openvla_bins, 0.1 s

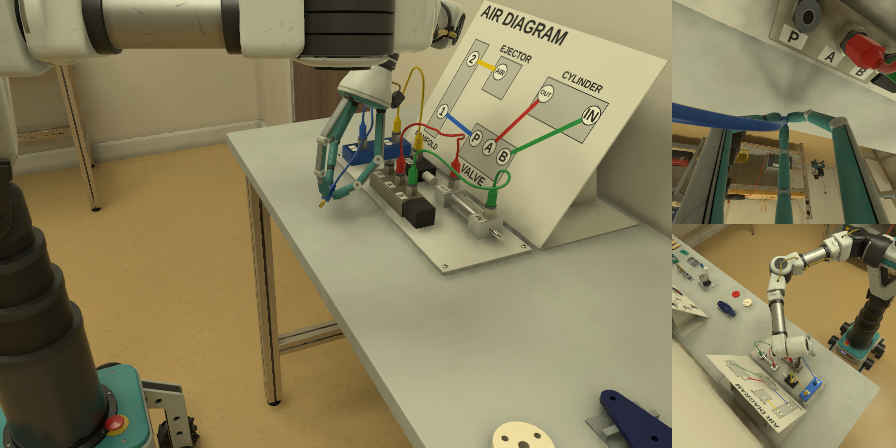R -9 -53 943, -34 93 17, 30 28 -91, 9, tips 0 -11 198, 9 6 198, -9 5 198. Base. Camera 494, 0 -85 -52

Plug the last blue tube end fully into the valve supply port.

131 118 126 142 125 120 18 128 128 128 127 127 127 129 128 127 128 128 128
